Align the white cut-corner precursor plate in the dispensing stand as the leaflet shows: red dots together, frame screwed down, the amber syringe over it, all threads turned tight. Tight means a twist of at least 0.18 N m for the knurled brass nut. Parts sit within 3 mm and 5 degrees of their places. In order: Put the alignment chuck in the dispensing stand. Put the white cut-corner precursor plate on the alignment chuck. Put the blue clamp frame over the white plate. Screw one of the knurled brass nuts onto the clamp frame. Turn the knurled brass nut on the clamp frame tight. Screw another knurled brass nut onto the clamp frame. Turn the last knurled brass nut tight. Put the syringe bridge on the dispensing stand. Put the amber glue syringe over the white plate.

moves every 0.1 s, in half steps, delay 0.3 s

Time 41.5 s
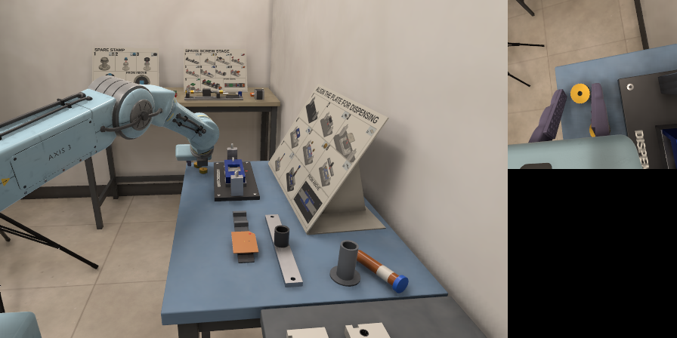C523 R461605513492573567599500512037e440535408

hold
hold
hold
R500498500
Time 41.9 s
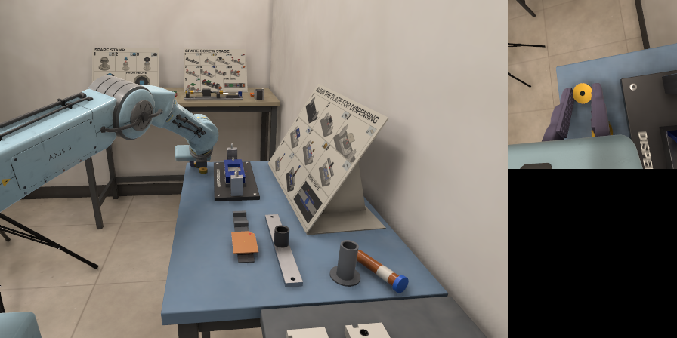C523 R461605513491573568599501512025e440535408

R501488498
R507474495
R525452490
R544434483
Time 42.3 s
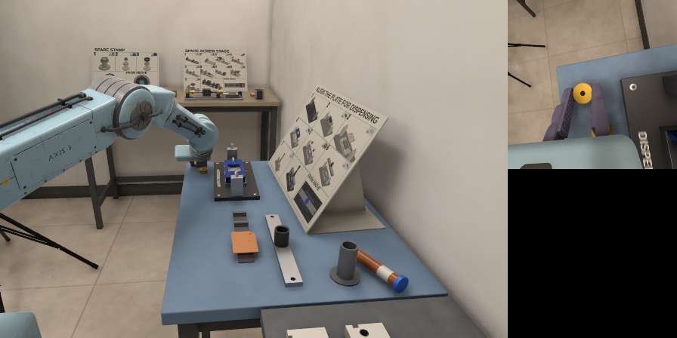C523 R461605513491573568599501512024e440535408

R568430474
R583442468
R587466467
R579486470
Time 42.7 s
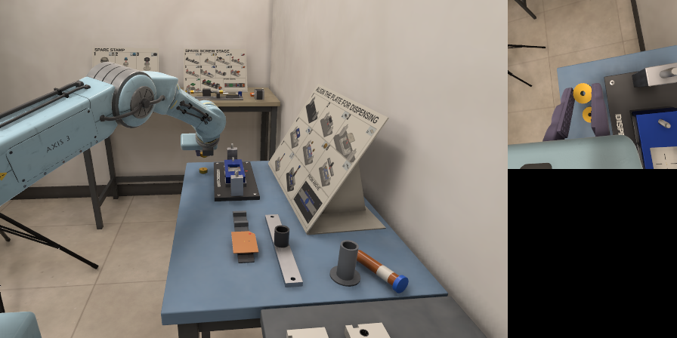C523 R468593510491573568599500512024e442529405

R559500477
R540506484
R519516493
R507522498
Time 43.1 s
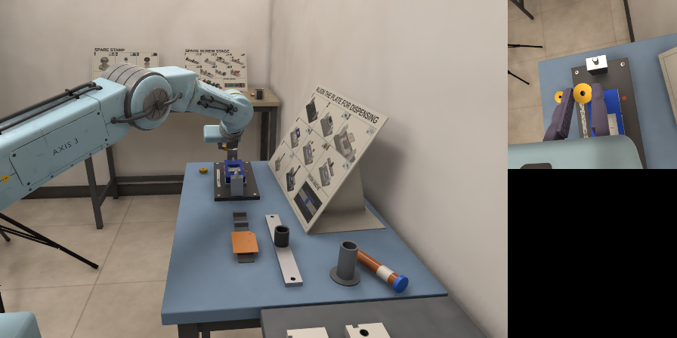C523 R486586503491573568599501512024e450528400

R500516500
R498506499
hold
hold
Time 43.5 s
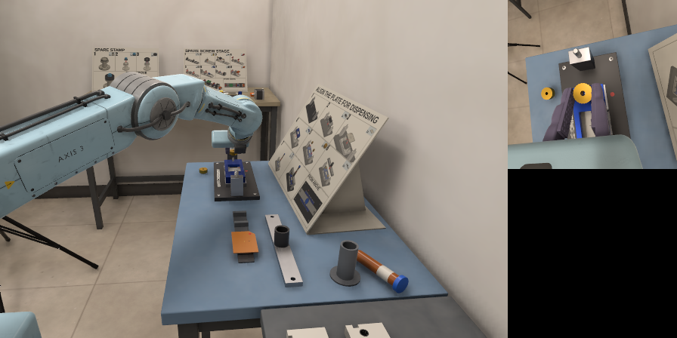C523 R490590502491573568599501512024e453532399

hold
R500500500
R500504500498500499500
R498508499
R498510499
R500510500
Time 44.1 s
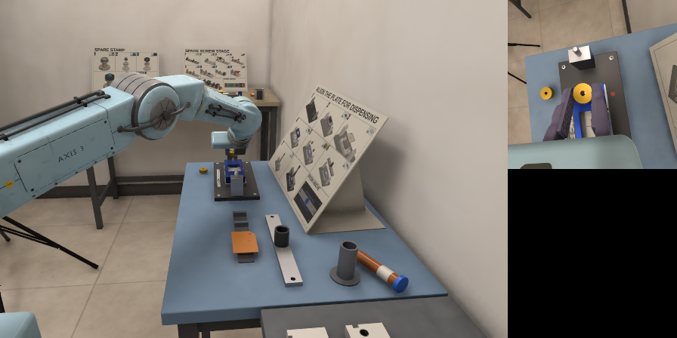C523 R489590501491573568599501512024e453532399

R500510500
R500508500
R500506500
hold
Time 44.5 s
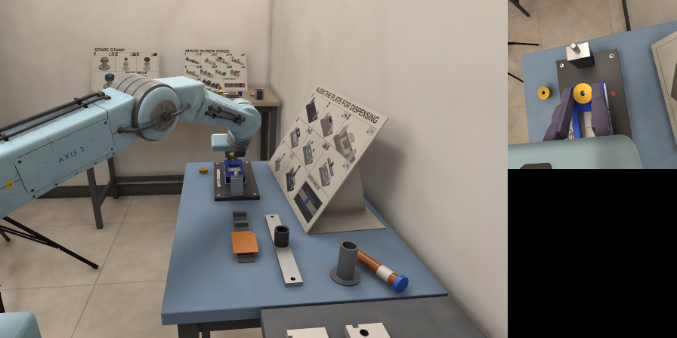C523 R489592501492573567599500512024e453533400

hold
R500504497500516500500
R501504496500532500500e486458498
R501504496500538500500
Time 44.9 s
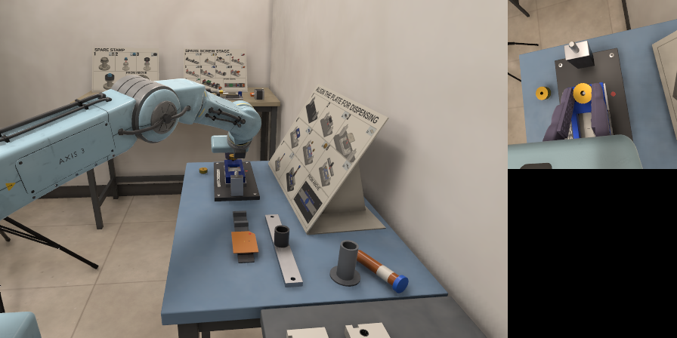C523 R489593501492573568599500512024e453534400

R500504497500536500515
R500504497498522499511
hold
hold
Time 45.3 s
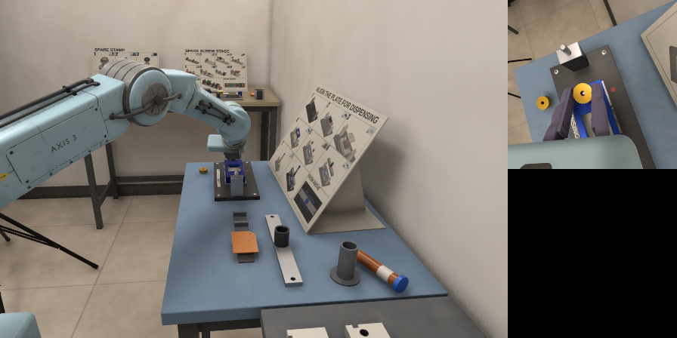C523 R490593501507573568599500489024e450527400

hold
hold
R499502502500500500500
R499500502
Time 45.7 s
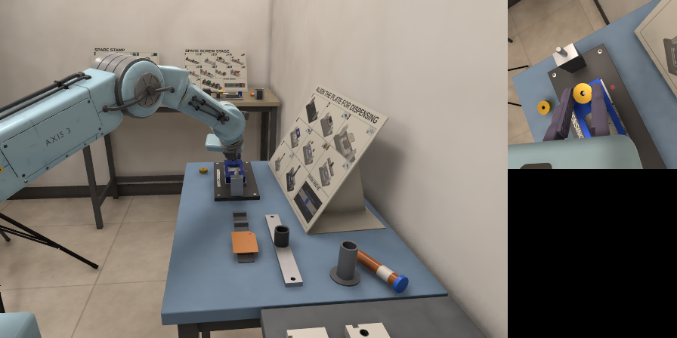C523 R490593500512573567599500483026e447524401

R498500499
R493496486
R487494473
R474494475
R464496487
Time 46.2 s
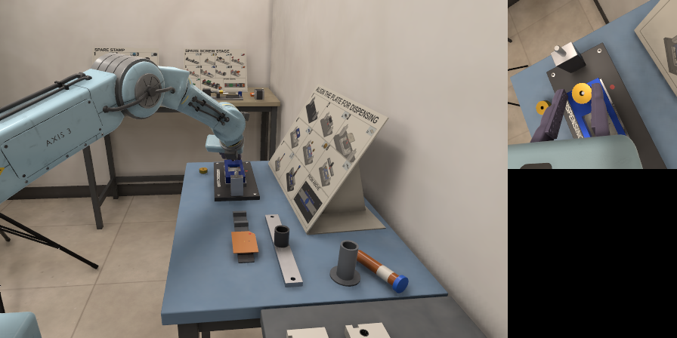C523 R490594500512573567599499483035e447524401

R459498504
R464498517
R482502527
R496502536499500502500
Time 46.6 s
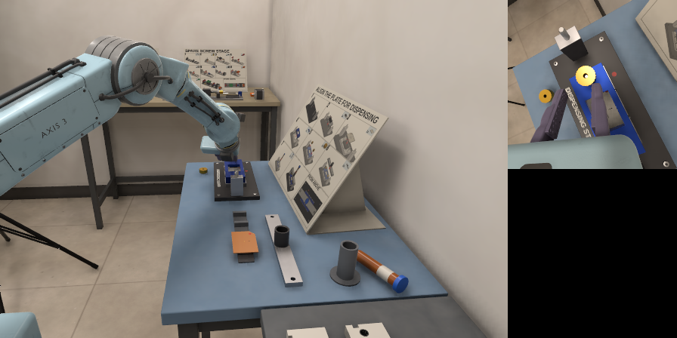C523 R486593495513573567598499482035e447517397

R506504539
R514502536
R523500525
R534500513
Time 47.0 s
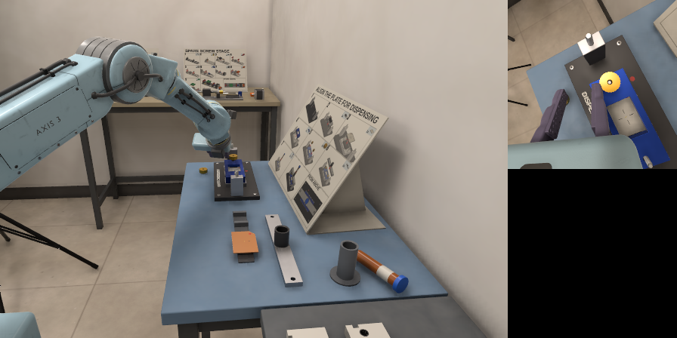C523 R481593501512573567599500483035e442519402

R537502497
R530502484
R520502470
R510506458
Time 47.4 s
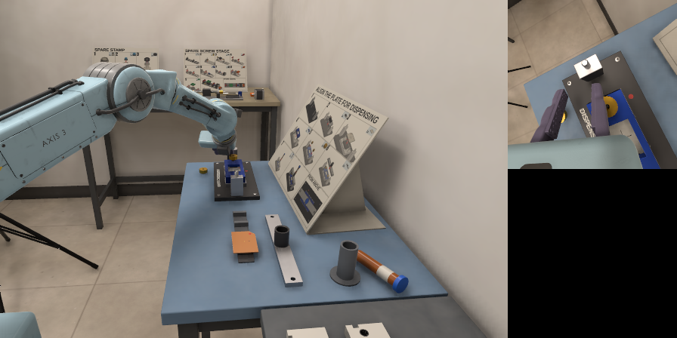C523 R485593507512574567599500483035e442529405

R493506457
R485502466
R474500475
R462500486
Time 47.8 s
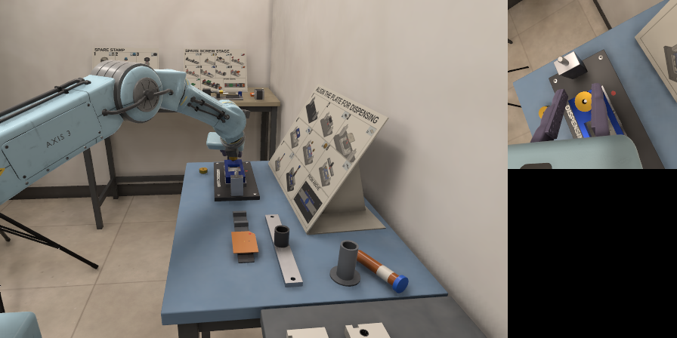C523 R490593502512573567598500483035e446525402

R458500503
R463500518
R478502529
R493502539
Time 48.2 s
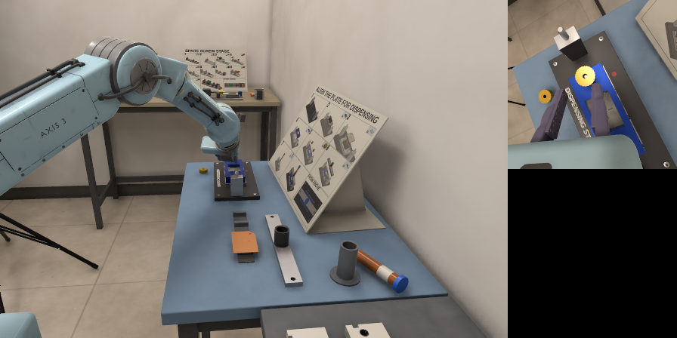C523 R486594495512573567598500482035e446517398

R506502542
R514500536
R522498527
R534498513
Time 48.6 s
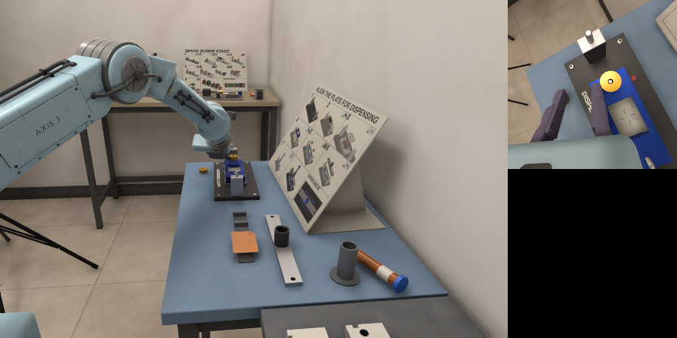C523 R481594501512574567599500483035e441519402

R537500497
R531502485
R523502470
R510506458e525458471
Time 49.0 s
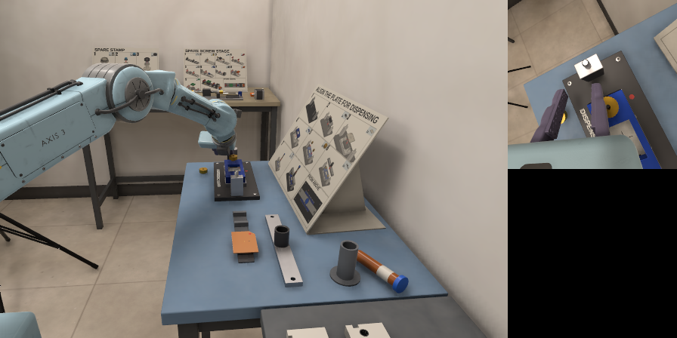C523 R485593507512574567599500483035e441529406

R493506457
R486502464
R476500476
R464500487
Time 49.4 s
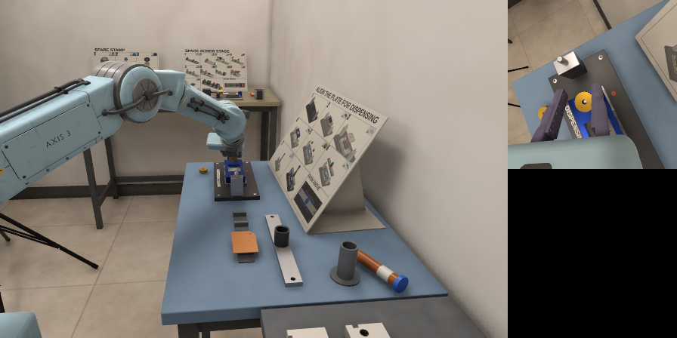C523 R490593502512573567598500483035e446526402

R458500503
R460500519
R478500531
R492500540
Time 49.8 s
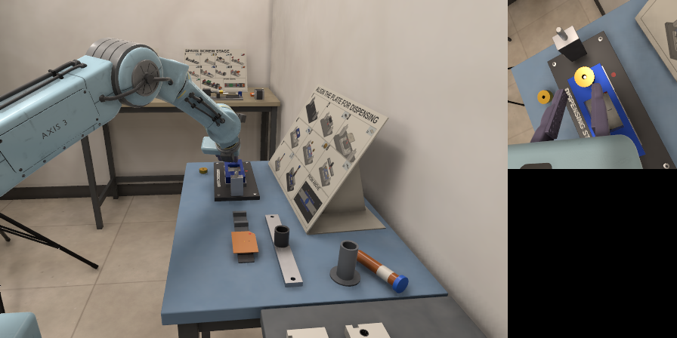C523 R486594495512573567598499482035e447517398

R506500542
R513502537
R523502525
R534502513
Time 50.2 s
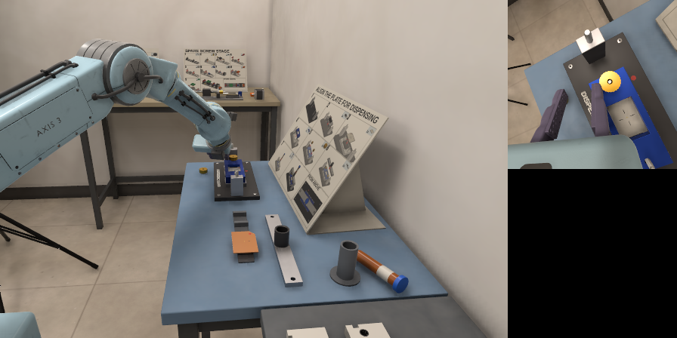C523 R481594501512574567599500483035e442520402

R538500496
R536502483
R527502468
R514506459500496500500
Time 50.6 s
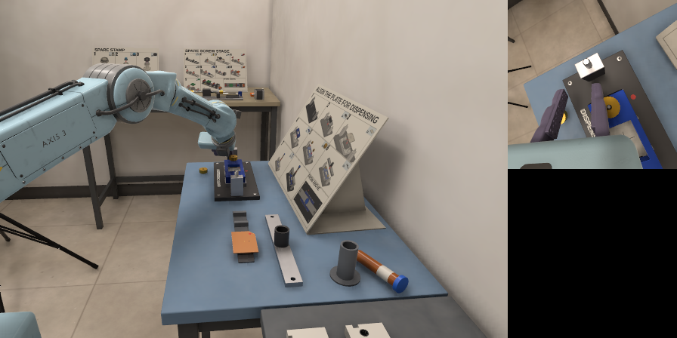C523 R485594507511574567599500483035e441529406

R502506473499480502500
R503500497500464500500
R499500504500456500500
R493498505500458500465
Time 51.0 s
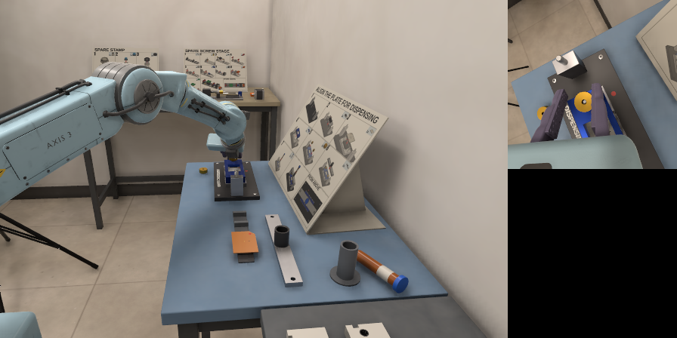C523 R490594502511573567599500484035e446526402

R495498503500472500500
hold
hold
hold
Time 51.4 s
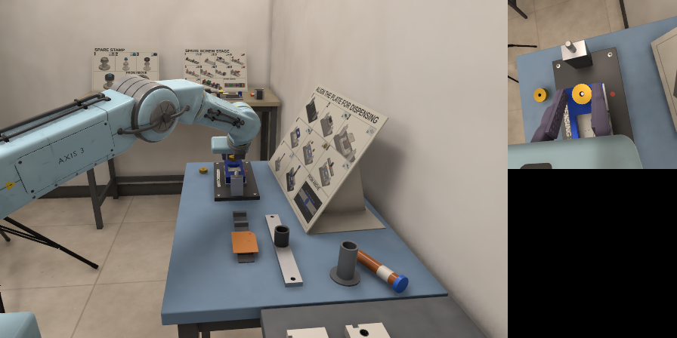C523 R490594502491573567599500514033e453535400

hold
hold
hold
R501500498500518500500
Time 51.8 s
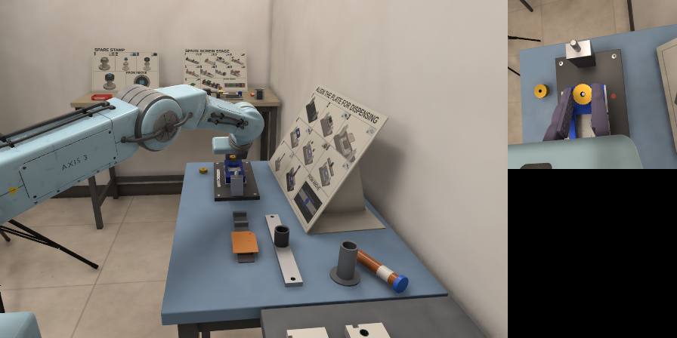C523 R489594502488573567598500518024e454537400

R503500497500538500500
R501500496500552500500
R501502493500560500500
R501500493500556500500
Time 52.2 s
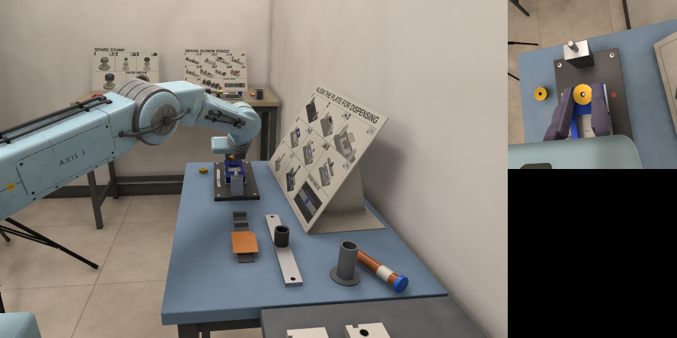C523 R489594502494573568600500508024e453535400

R501502493500546500500
R501502493500546500500
R499502492498548499500e415506538
R498500496498532499500
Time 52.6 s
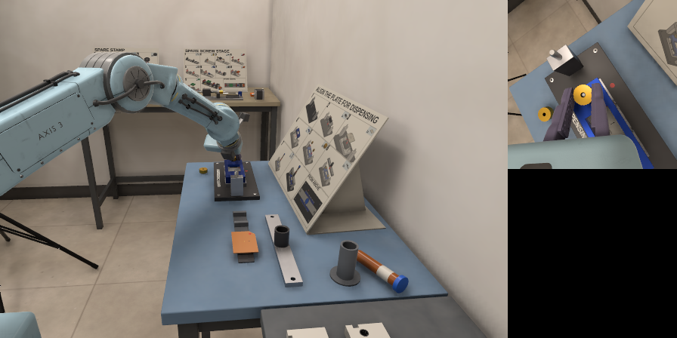C523 R490594500522573565595500468024e441523404

R500500497500512500500
hold
hold
R503500497500500500514
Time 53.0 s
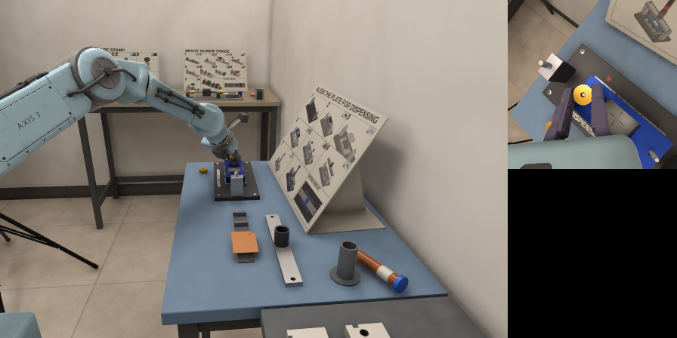C523 R490594499538573556582500443024e427524410

R503500497500496500511
R504500498500480500500e533492486
R503500503500462500500
R503500505500448500500
R502500510500440500500
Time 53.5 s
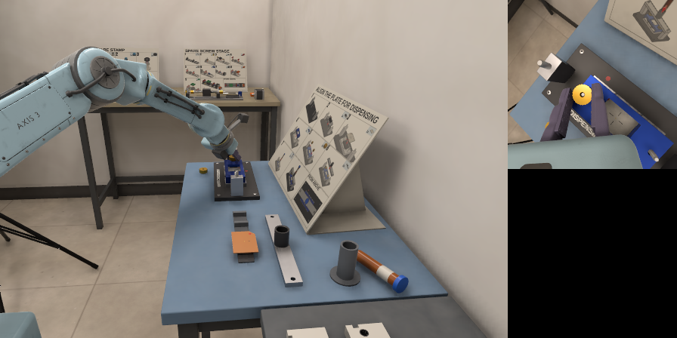C523 R490594499538573556583500444031e427523410

R501500511500436500500
R496498507502438501500
R493498505500442503465
R495500503499460502500
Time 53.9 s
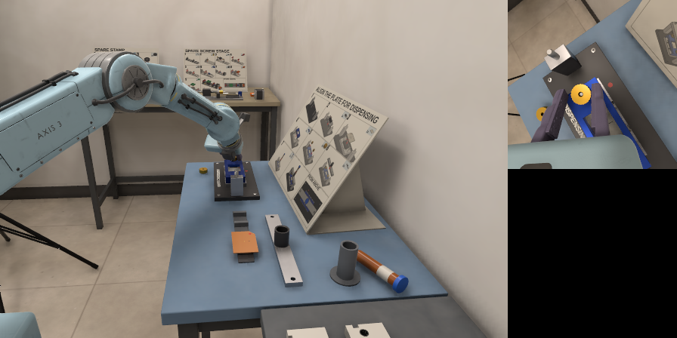C523 R490594500516573566597499477035e443524403

hold
hold
hold
hold
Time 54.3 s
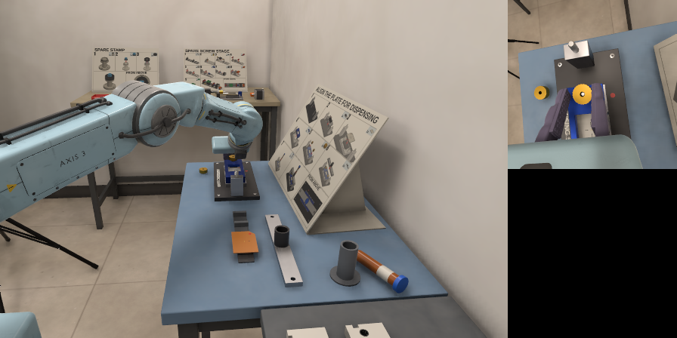C523 R489594502489574567599500517026e453537400

hold
hold
R501500498502518501500
R500500497500536500500
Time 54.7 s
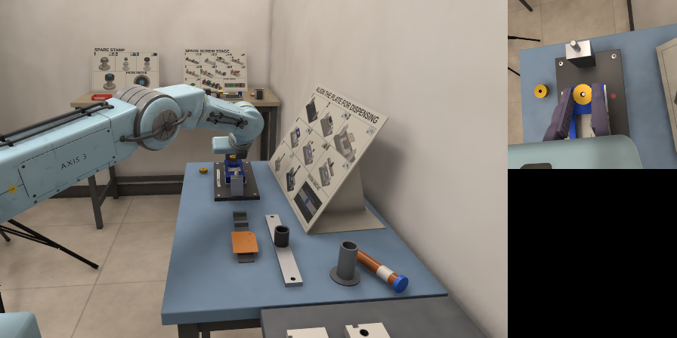C523 R489594502488574567598500518024e453537401

R501502496500552500500
R500502494500560500500
R500502494500556500500
R500502494500548500500
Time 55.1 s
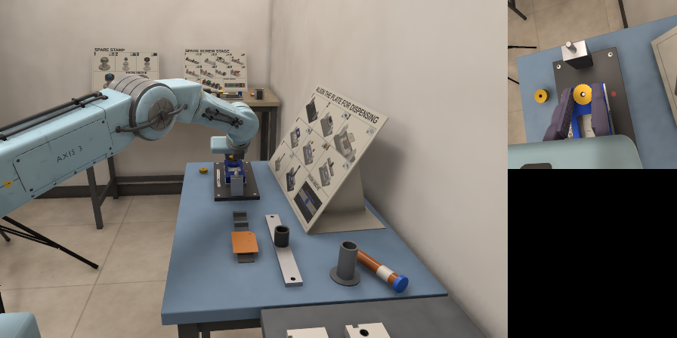C523 R489594501497573568600500504024e451531400

R500502494500546500500
R500502494500548500500e415510538
R498500496500532500500
hold
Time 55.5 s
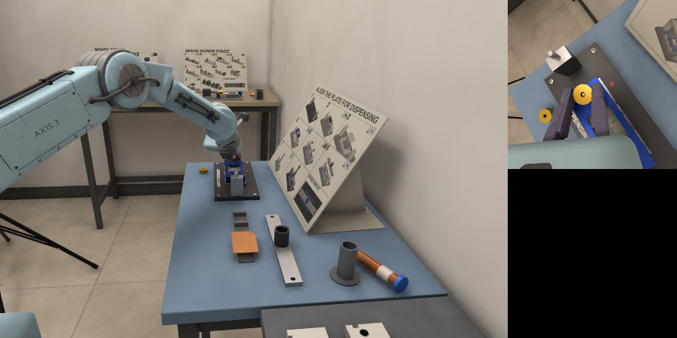C523 R490594500524573563593500464024e437522405

hold
R501500498500500500515
R504500498500498500511
R506500500500480500500
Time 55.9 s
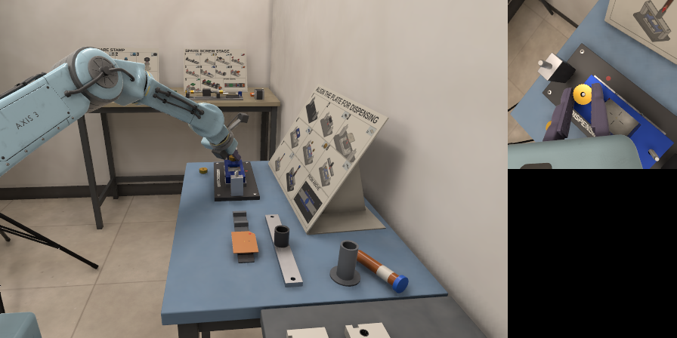C523 R490594499538573556582500443024e425524411

R503500503500460500500
R503498505500448500500
R499498510500440500500
R499498510500436500500
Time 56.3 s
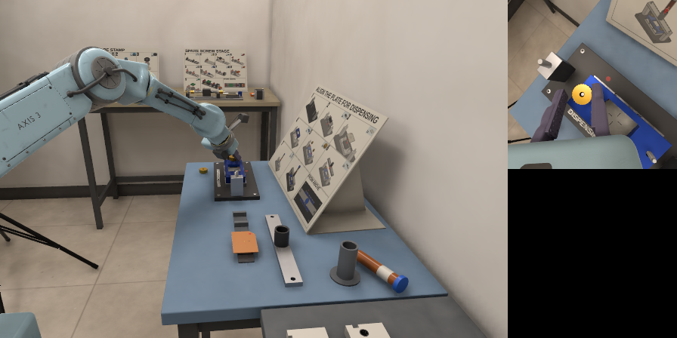C523 R490594499535573558586500449035e429523409

R498498509500436500500
R493500508502442501465
R495500503502462501500
hold
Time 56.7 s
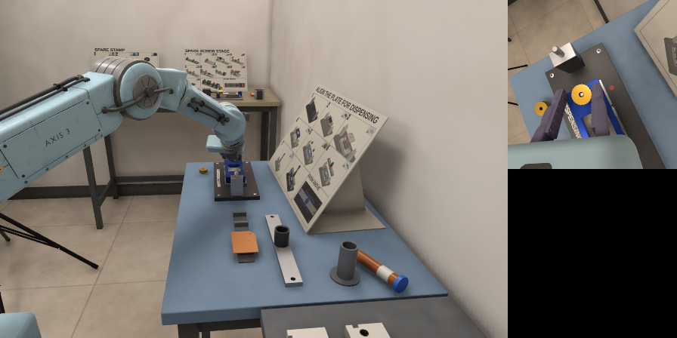C523 R490594501508574567599499489035e448527401

hold
hold
hold
hold
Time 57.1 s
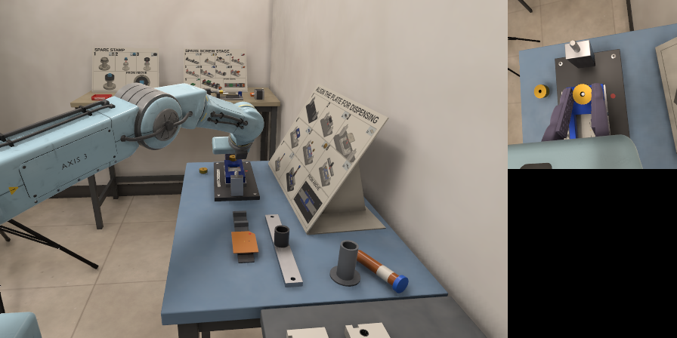C523 R489594502488573567598500517025e454537400

hold
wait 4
R500498500500516500500
R500498497500536500500
R500500497500552500500
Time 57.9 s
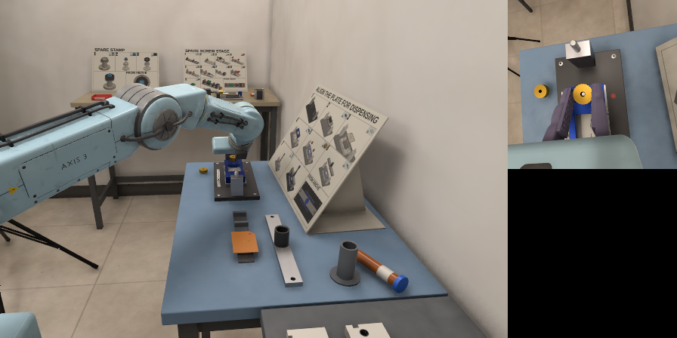C523 R489594502488573567598500517024e454537400

R500500494500562500500
R500500494500556500500
R498500496500548500500
R498500496500546500500
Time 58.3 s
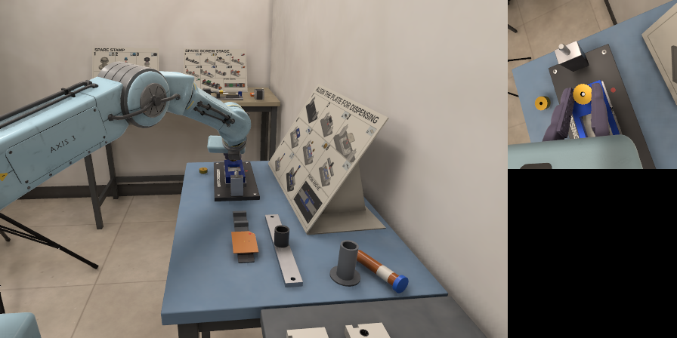C523 R490594501509573567599500487024e449528401

R497500495500546500500
R497500497500532500500
hold
R497498500
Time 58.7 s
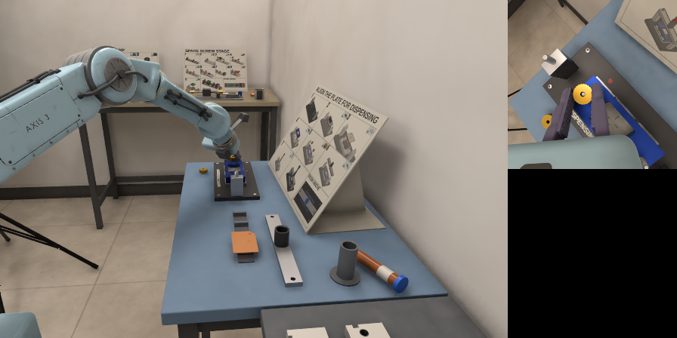C523 R490594500533574559587500452024e433522407

hold
R497498500500502500515
R500498500500502500510
R501498498500498500500
R503502500500482500500e526492488
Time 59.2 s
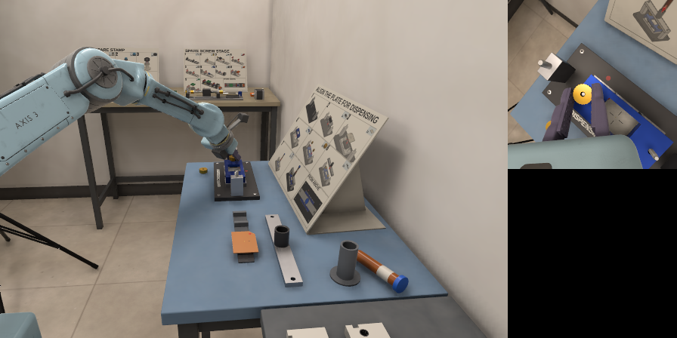C523 R490594499538573556582500443024e425524411

R505502504500464500500
R505502507500452500500
R503500508500442500500
R501498508500434500500
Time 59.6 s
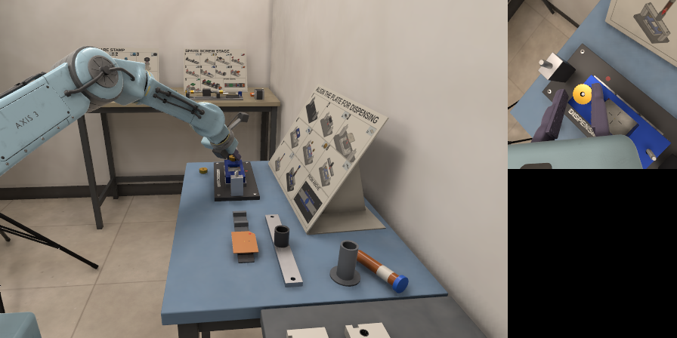C523 R490594499536573558585500447035e427523410

R499498507502436501500
R495500506502440501465
R493502505500456500500
R497504500
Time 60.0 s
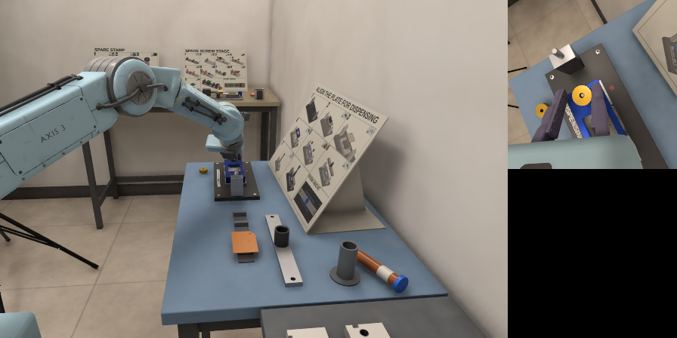C523 R490594501510574567599499487035e445526403

R498502499499496502500
hold
hold
R501502498500500500500
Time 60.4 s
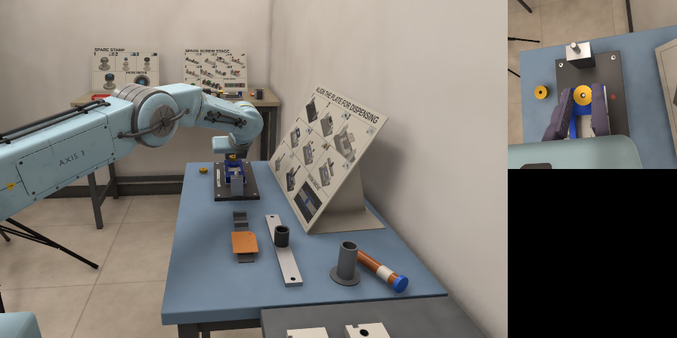C523 R489594502489573567598499517025e452537401

hold
hold
R500502497500522500500
R501502496500544500500
R501502493498550499500
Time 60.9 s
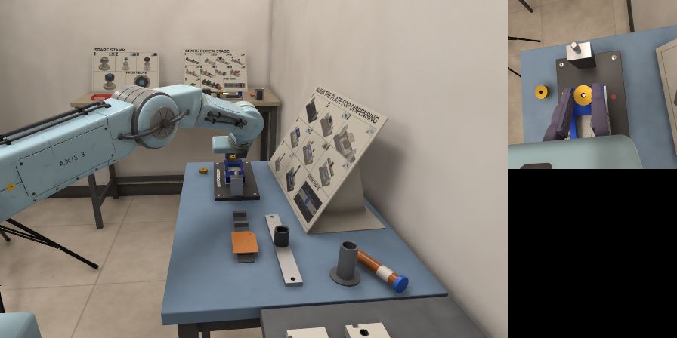C523 R489594502488573567598500518024e452537401

R501502493498550499500
R499502492498552499500
R499502492499550502500
R498502493499550502500
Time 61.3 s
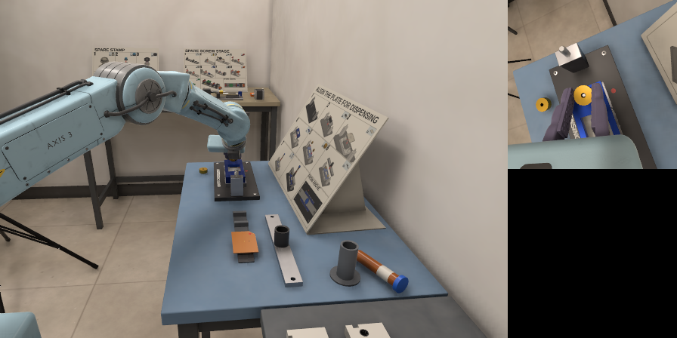C523 R490594501509573568599500487024e447527402

R498502493498548499500
R495500496498530499500
hold
R497500500500502500500
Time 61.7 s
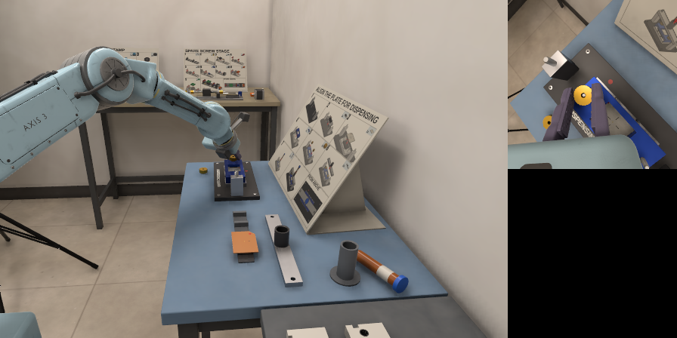C523 R490594500533573559587500451024e431523408

hold
hold
R500500497500500500515
R501500496500496500511
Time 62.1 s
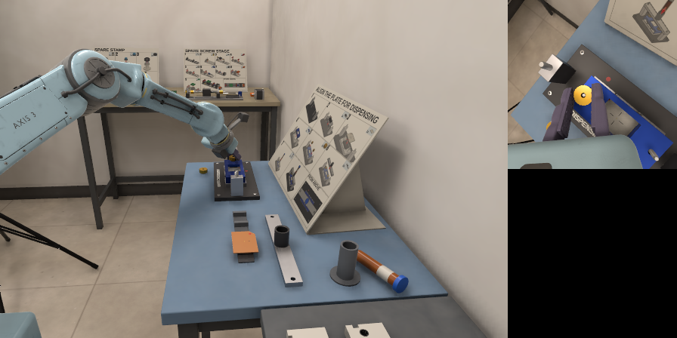C523 R490594500539573556582500443024e424525412

R503500500500480500500
R503502503500462500500
R502502507500446500500
R501496511500438500500
